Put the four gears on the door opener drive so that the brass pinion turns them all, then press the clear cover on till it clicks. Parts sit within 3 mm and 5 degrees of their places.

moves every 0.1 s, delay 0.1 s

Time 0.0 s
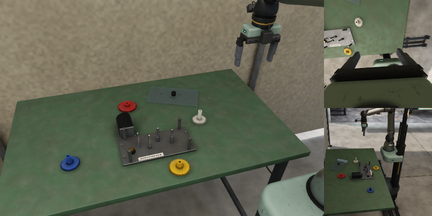C539 R574611454500600500596500527110e626546380

hold
B500503500
B500512500
B500523500
B500535499
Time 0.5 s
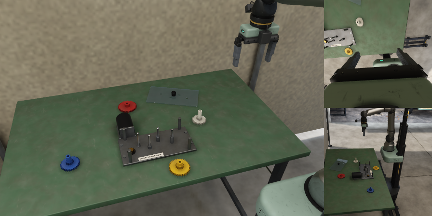C539 R571611454500600500596500527110e624546380

B499545499
B499552500
B500558500
B500562499
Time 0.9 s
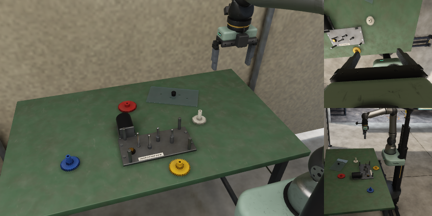C539 R551611448500600500596500527110e606546375

B499564499
B499563499
B500560499
B499556499
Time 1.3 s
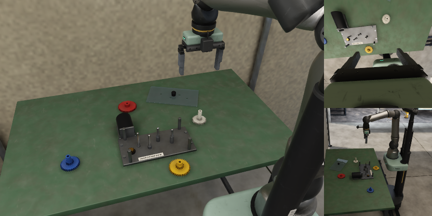C539 R524611440500600500596500526110e579546367

B499549500
B500541500
B499531500
B499520499
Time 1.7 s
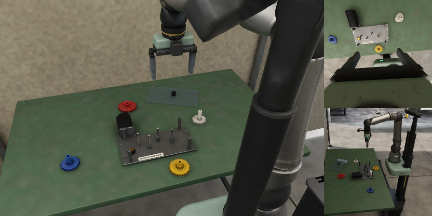C539 R504611435500600500596500526110e557546361

B500509500
hold
hold
hold
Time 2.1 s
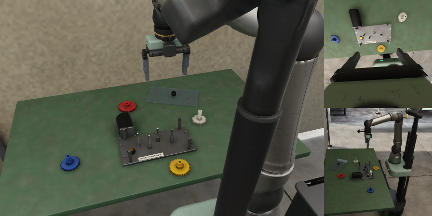C539 R501611434500600500596500526110e552546359

hold
hold
R503504504500500500460
R507508507500500500460
R509511510500500500460
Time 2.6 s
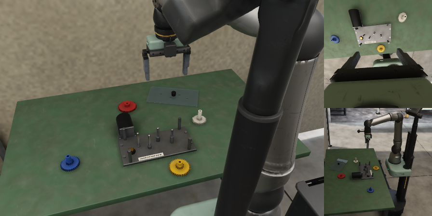C539 R501612434500600500596500526110e552546360

R510513511500500500460
R512515514
R514516515
R515518516
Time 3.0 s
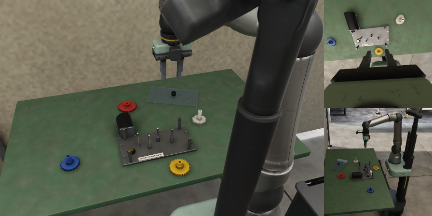C539 R506618439500600500596500526040e551547362

R516520516
R518521518
R519522519
R518522520
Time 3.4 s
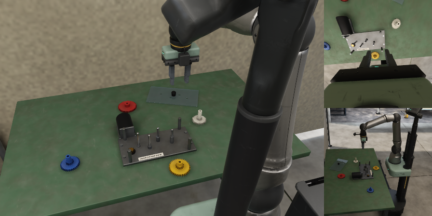C539 R514628448500600500596500526040e550548369

R518522520
R519523520
R520524520
R519524520
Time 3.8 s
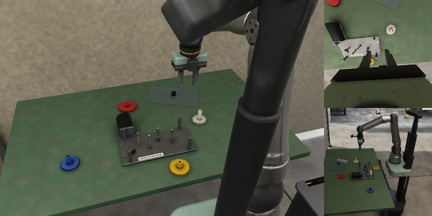C539 R522637456500600500596500526040e549549375

R519524520
R519524520
R519523519
R515524516
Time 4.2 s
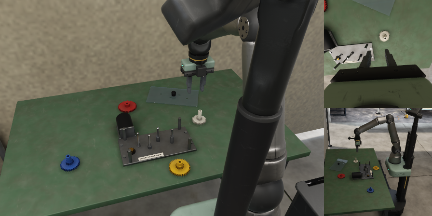C539 R530647465500600500596500526040e549552385

R512525514
R508526510
R506525506
R503524502
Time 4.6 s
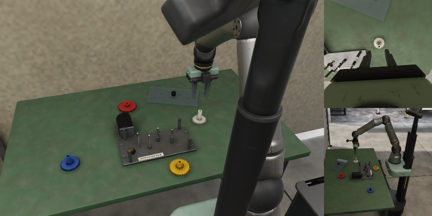C539 R536659471500600500596500526040e548556394

R501522500
R500517499
R500513499
R500507500
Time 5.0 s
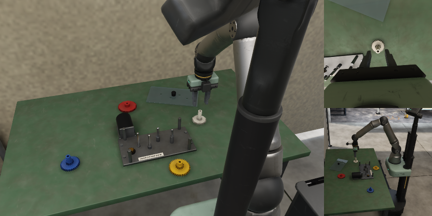C539 R537669471500600500596500526040e548558399

hold
hold
R500504498500499500500
R500508496
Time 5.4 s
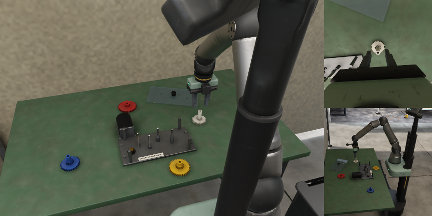C539 R537670471500600500596500526040e548559399

R501511495
R501513495
R501515496
R501515497
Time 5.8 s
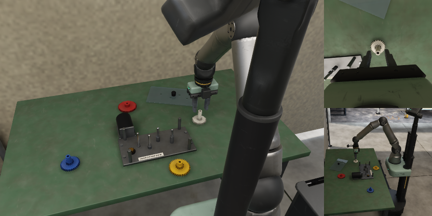C539 R537675469500600500596500527040e548559400

R500512499
R500509500
R500506500
R500502500
